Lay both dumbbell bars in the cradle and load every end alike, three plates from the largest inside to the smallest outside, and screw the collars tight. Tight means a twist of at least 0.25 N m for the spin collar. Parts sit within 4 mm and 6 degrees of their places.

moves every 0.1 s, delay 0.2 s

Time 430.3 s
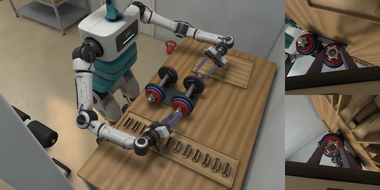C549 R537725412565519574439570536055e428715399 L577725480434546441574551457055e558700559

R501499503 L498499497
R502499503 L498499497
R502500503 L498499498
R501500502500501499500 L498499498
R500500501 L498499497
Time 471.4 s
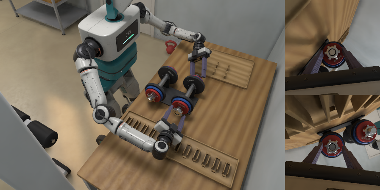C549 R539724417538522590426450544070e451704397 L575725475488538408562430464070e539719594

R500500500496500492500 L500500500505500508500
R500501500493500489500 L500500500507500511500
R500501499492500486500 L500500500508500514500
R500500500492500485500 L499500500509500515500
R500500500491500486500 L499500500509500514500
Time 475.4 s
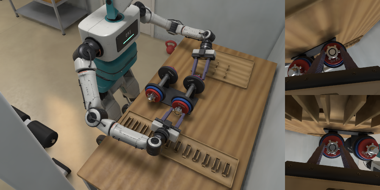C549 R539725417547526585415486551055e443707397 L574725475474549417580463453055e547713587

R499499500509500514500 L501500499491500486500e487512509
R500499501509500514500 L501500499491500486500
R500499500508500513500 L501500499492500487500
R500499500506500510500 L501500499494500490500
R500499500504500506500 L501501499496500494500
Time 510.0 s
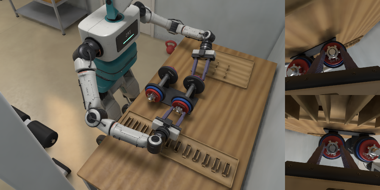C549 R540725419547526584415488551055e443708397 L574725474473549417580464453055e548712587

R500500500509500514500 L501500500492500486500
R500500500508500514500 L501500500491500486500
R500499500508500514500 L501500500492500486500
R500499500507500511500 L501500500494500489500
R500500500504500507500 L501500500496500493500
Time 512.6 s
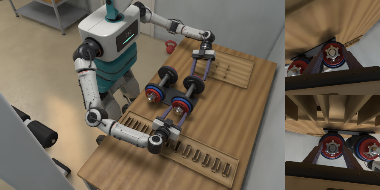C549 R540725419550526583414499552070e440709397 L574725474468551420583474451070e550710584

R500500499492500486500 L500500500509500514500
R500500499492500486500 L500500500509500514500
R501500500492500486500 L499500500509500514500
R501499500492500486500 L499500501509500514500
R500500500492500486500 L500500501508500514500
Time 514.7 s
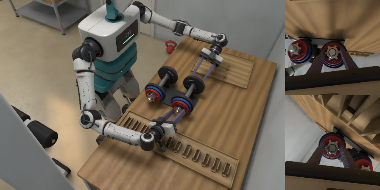C549 R541725418559523577423545546055e433714399 L574725474447552433584521450055e556704571

R500501501509500515500 L500500500491500486500
R500501501508500515500 L500500500491500486500
R500500501508500514500e508492496 L500500500492500486500
R500500501508500514500 L500500500492500486500
R500500501508500515500 L500500499491500486500
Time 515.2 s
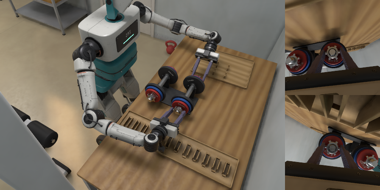C549 R540725419553525581415514551055e438710397 L574725474462553424586489450055e553708581

R500500501509500515500 L500500499491500486500
R500501501509500515500 L500500500492500486500
R500501501508500514500 L500500500492500486500
R500501501508500514500 L500500500491500486500
R500501501509500515500 L500500500491500486500
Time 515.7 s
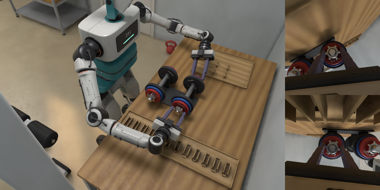C549 R540725419546525585416482550055e444707397 L574725474476548415578458454055e547712589

R500501501508500515500 L500500499492500487500
R500501501508500514500 L500500499492500487500
R501501501506500511500 L500500499493500489500e489510504
R501500501504500507500 L500500499495500493500
R501501500502500504500
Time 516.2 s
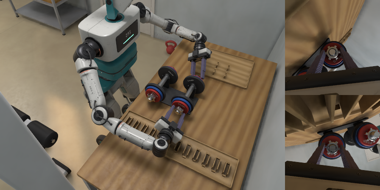C549 R540725419539523589424453545055e450705398 L574725474487539409564433463055e541716595

hold
hold
R501501500500500500515 L500500500500500500515
hold
hold
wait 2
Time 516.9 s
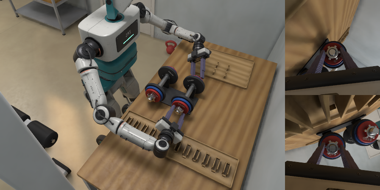C549 R540725419538522590426449544061e451705398 L574725474489538408562430464061e540717595

R500499500
R500499500499500499500 L500500500500500501500
R500498500498500496500 L500500500502500503500
R500498499496500493500 L500500501504500507500
R500499499494500489500 L500500501506500511500
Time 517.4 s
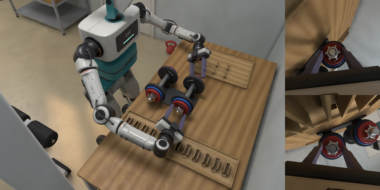C549 R541725419539523589425452545070e451705398 L574725474488538409563432463070e541717595

R500500499492500486500 L500500500508500513500
R500500499491500486500 L500501500509501514500
R500500500492500486500 L500501501509500514500
R500500500492500486500 L499500501508500514500
R500500500492500485500e487503498 L499500500508500515500
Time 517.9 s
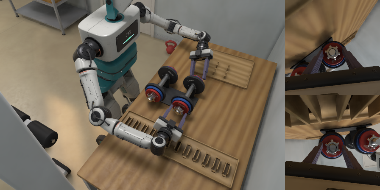C549 R540725419545525586416479550070e445707397 L574725474477547415577456454070e547712589

R500500500492500485500 L499501500509500515500
R500500499492500486500 L499501500509500514500
R500500499491500486500 L500500500509500514500
R500500500491500485500 L500500500509500514500
R500501500492500485500 L500500500508500514500
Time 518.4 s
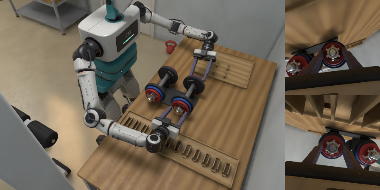C549 R540725419552526581415512551070e438710397 L574725474462552423585487449070e552708581

R500500499492500486500 L499500500508500514500
R501500500492500486500 L500500500509500514500
R501500500492500486500 L500500500509500513500
R500500500494500489500 L500500500507500511500
R500499500496500493500 L500500501504500507500
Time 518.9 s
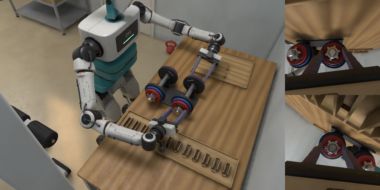C549 R541725419559523577422543546070e433713398 L574725474448552432584519450070e556704571

R500500500498500496500 L499500500502500503500
L500500500
hold
R500500500500500501460 L500500500500500500460
R500500500500500501460 L500500500500500500460
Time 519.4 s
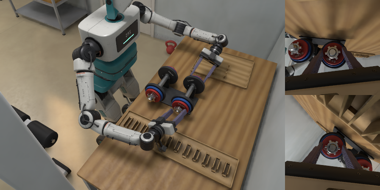C549 R541725418561522576426550545070e432714399 L574725474444551435583527451070e557703569

R500500500500500500460 L500500500500500500460
R500500500500500500460
R500500500500500500490 L500500500500500500460
R500500500500500500490 L500500500500500500490
R500500500501500500490 L500500500499500499490
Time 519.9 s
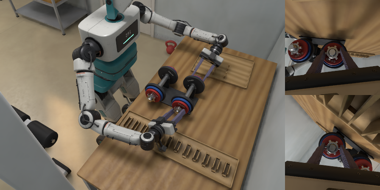C549 R541725419561523576425550544055e432714399 L574725474444551435583527451056e557703569

R500500500502500503500 L500500500498500497490
R500500500504500507500 L500500500496500493500
R500500501506500511500 L500500500494500489500
R500500501508500513500 L500500500492500487500
R500500501509500514500 L500500500491500486500
R500500501509500515500 L500500500491500486500
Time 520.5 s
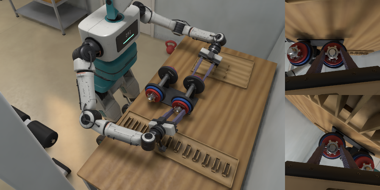C549 R541725419558524578420536548055e435712398 L574725474451553430585512449055e555705575

R500500501509500515500 L500500500491500486500
R500500501508500514500 L500500499491500486500
R500500501508500514500 L500500500492500486500
R500500501508500514500 L500499500492500487500
R500500501508500515500 L500499500491500486500
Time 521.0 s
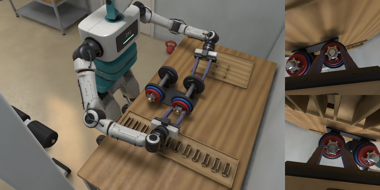C549 R540725419550526582414505551055e440709397 L574725474466552421584479450055e551709584

R500500501509500515500 L500499500491500486500
R500500501509500514500 L500499500491500486500
R500500501508500514500 L500499500491500486500
R500500500508500514500 L500499500491500486500
R500500500508500514500 L500499500492500487500
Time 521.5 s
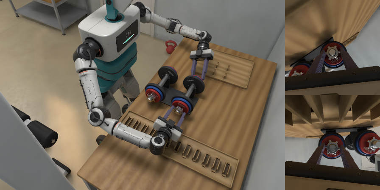C549 R540725419543525587417472549055e447707397 L574725474480546413574449456055e545713592

R500500500506500511500 L500499500493500490500
R500500500504500507500 L500499500495500493500
R500500500502500504500
hold
L500500500499500500500
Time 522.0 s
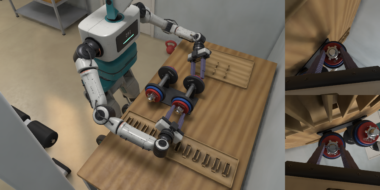C549 R540725419538522590425450544055e451705398 L574725474489538408562430464055e541716595

hold
hold
R500500500500500500515 L500500500500500501515
hold
hold
hold
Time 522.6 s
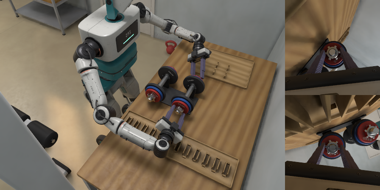C549 R540725419538522590426450544055e451705398 L574725474488538408562430463057e541716595

hold
hold
Re497498497
R500500501498500497500 L500500500502500503500
R501500502496500493500 L500500500504500507500
R501499501494500489500 L499500501506500510500
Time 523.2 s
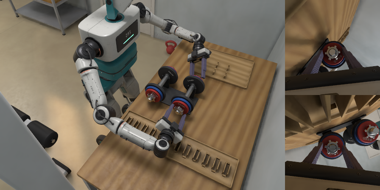C549 R540725419538523589425451545070e450705397 L574725474488538408563431463070e541717595

R500500500492500486500 L499500500508500513500
R500500500491500486500 L500501500509500515500
R500500499491500486500 L499501500509500515500
R500500499492500485500 L499500500509500514500
R500500500492500485500 L500500500508500514500
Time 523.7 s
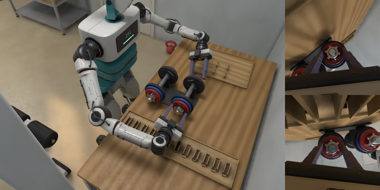C549 R541725419544526586417476550070e444707396 L574725474478546414576453455070e547712590

R500500500492500486500 L500500500508500514500
R501500500492500486500 L499500500509500514500
R501500500492500485500 L499500500509500514500
R500500500492500485500 L500500500508500514500
R499501500491500486500 L500500501509500514500
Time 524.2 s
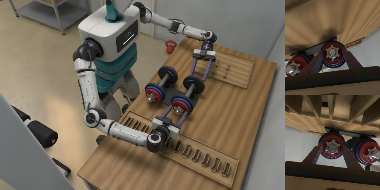C549 R541725419551526582414508551070e438710397 L574725474464552422585484450070e552708581

R500500499491500486500 L500499500509500515500
R501500500492500486500 L500500500509500514500
R501500500493500486500 L499500500508500513500
R500500500494500489500 L499500500506500511500
R500500500496500493500e495500501 L499500500504500508500
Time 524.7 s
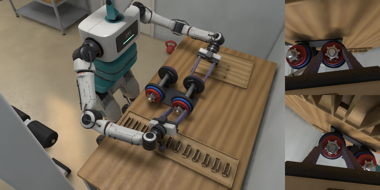C549 R541725419558524578421540547070e433714398 L574725474450552431585516450070e556704572

R500500499498500496500
L500500500501500500500
hold
R500500500500500501460 L500500500500500500460
R500500500500500500460 L500500500500500500460
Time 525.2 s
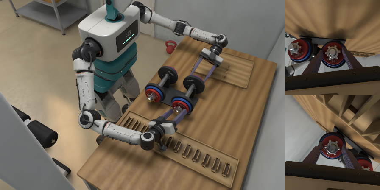C549 R541725419561522576426550545070e432714399 L573725474445551434583527451070e557703569

R500500500500500500460 L501500500500500500460
L500500500500500500460
L500500500500500500490
R500500500500500500460 L500500500500500500490
R500500500500500501490 L500500500500500499490
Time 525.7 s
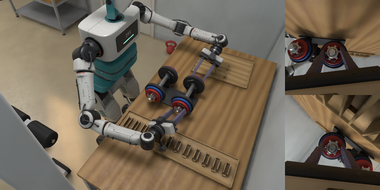C549 R541725419561522576426550545055e432714399 L573725474445551434583527451055e557703569

R500500501502500503490 L500500500498500497500
R500500501504500507490 L500500500496500493500
R500500501506500511500 L501500500494500489500
R500500501508500513500 L501500500492500487500
R500500501509500514500 L501500500491500486500
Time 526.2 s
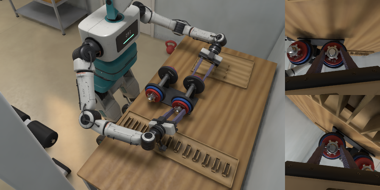C549 R541725419558524578421539547055e434713398 L574725474450553431585515450055e556704573

R500500501509500515500 L501500500491500486500
R500500501509500515500 L501500500491500486500
R500500501508500514500 L500500500491500486500
R500500501508500514500 L500500500491500486500
R500500501509500514500 L500500500491500486500
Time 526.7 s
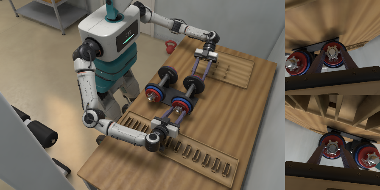C549 R541725419551526582414508551055e439710397 L574725474465552422585483450055e552708583

R500500501509500514500 L500500500491500486500
R500500501509500515500 L501500500492500486500
R500499501508500515500 L501500500492500486500e488510510
R500499501508500514500 L501500500491500486500e488511510
R500500501508500514500 L501500500491500486500e488509510
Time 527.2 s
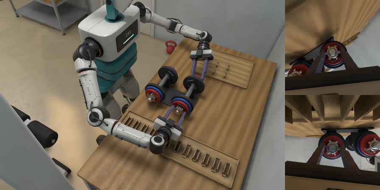C549 R541725419544525586417475550055e445707397 L574725474479546414575452455055e546713590

R500500501508500513500 L501500500492500487500
R500500501507500511500 L501500500494500489500
R499500501505500508500 L501500500496500493500
L501500500498500497500
L501500500499500499500
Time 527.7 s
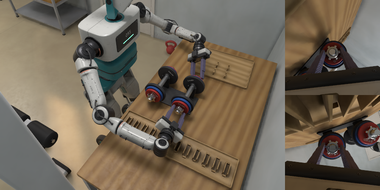C549 R541725419539523589425451545055e451705398 L574725473488538408562431463055e541717595

hold
hold
R500500501500500500515 L501500500500500500515
hold
hold
hold
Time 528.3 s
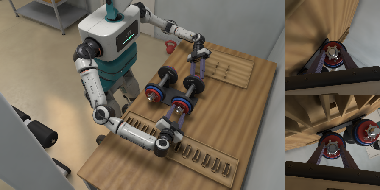C549 R541724420538523590426450544069e451705398 L574725473488537408561430464064e540717595

R500500499500500499500 L499500499500500501500
R499500499498500496500 L499500500502500504500
R500500499496500493500 L499500501504500507500
R500500498494500490500 L499500501507500511500
R501500499492500487500 L500501500508500514500
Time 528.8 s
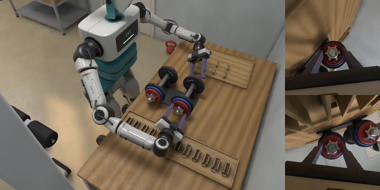C549 R541725420540523589423455546070e450705398 L574725474486539409565434462070e542716594

R501501499491500485500 L500500500509500514500
R501501499491500485500 L499501501509500514500
R500500499492500486500e486503497 L500500501509500514500
R500500500492500486500e486503497 L500500500509500514500
R500500500492500486500e488505500 L499500500508500514500
